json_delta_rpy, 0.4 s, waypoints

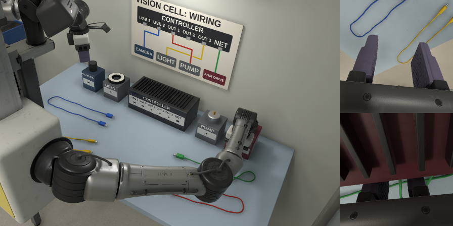R 637 -450 55, 5 1 -100, 9 -100 0, 24. L 466 183 308, 5 -4 -100, -63 -78 0, 46. Base. Camera -265 -672 968, 65 39 -65, 57 -82 8

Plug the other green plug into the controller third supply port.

{"right": {"position": {"x": -10.4, "y": -0.3, "z": 17.2}, "rotation": {"roll": 0.0, "pitch": 0.0, "yaw": 2.7}}, "left": {"position": {"x": -0.1, "y": 0.0, "z": -0.2}}}
